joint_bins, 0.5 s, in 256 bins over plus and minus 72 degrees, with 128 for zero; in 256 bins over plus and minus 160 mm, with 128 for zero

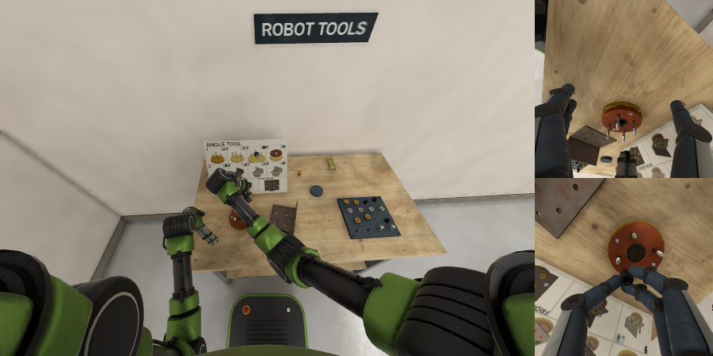R joints -44 32 73 -41 -102 -98, 541 120 113, 0 0 -100, -66 75 0, 2, tips 0 -11 144, 12 15 147, -12 3 145. L joints 12 -17 129 -1 -70 -156, 427 263 97, 13 -22 -97, 86 50 0, 126, tips 0 75 145, 12 -74 147, -12 -74 147. Torso joints 667. Base. Head 0 52. Camera 109 2 846, 62 0 -79, 0 -100 0

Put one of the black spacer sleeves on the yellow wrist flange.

125 133 114 129 133 136 0 128 128 128 128 127 127 128 128 128 128 128 128 128 128 128 255 128 128 128 128 128 128 128 128 128 128 128 128 128 128 128
